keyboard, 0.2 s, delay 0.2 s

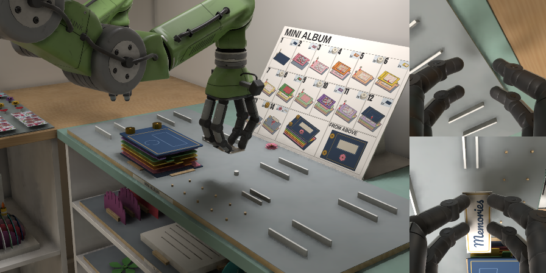R 51 367 1056, 1 100 -1, -82 0 -58, 17, tips 19 -15 147, 18 18 147, -18 18 147, -18 -18 147. L -224 390 1509, 0 100 0, -2 0 100, 31, tips 18 23 147, 18 -23 146, -18 -23 146, -18 23 146. Base. Camera 1277, 0 32 95, 100 -1 0

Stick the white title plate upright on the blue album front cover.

R> a32 w36 x15 thumb 0 0 1 index 0 1 1 middle 0 2 1 ring 0 -1 1
